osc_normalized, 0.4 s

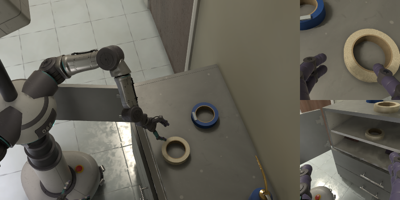R 304 -119 850, 16 93 -32, 99 -17 2, 83, tips 0 -50 96, 8 49 97, -8 49 97. L 480 236 881, 68 28 -68, 39 -92 0, 52, tips 0 32 96, 8 -31 97, -8 -31 97. Camera 775 -437 2358, -24 45 -86, 88 48 0

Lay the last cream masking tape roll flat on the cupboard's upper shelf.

[0.000, 0.000, 0.000, 0.000, 0.000, 0.000, -1.00, 0.000, 0.000, 0.000, 0.000, 0.000, 0.000, 0.000, 0.000, 0.000, 0.063, 0.052, 0.025, -0.002, 0.005, -0.037, -0.26, 0.000, 0.000, 0.000, 0.000, 0.000, 0.000, 0.000, 0.000, 0.000]
